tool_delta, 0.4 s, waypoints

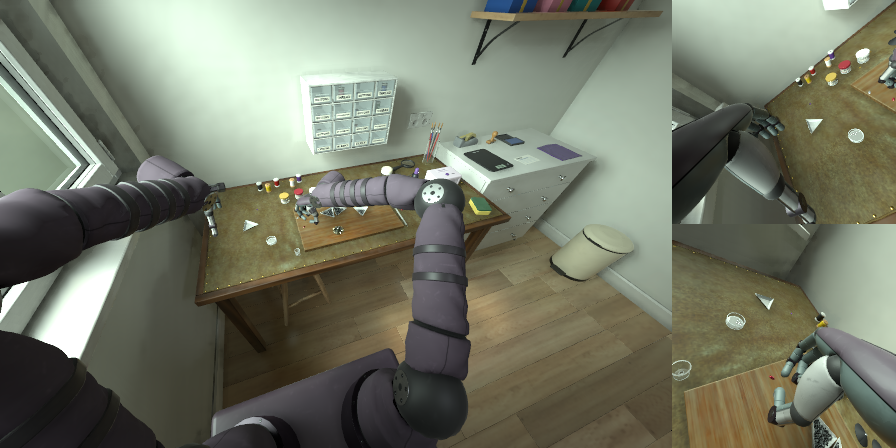R -117 663 667, -2 100 1, -85 -2 53, 7, tips 16 24 122, 17 56 123, 6 35 79, -9 32 70, -23 32 63. L -379 494 511, 0 100 0, 31 0 -95, 114, tips 15 24 137, 21 -109 141, 4 -109 141, -13 -110 136, -28 -111 118. Camera 726, 0 71 70, 100 0 0

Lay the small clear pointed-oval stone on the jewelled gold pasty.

R497522519498500493496t500504500i500501500m500500501r500500500l500499500 L500500500
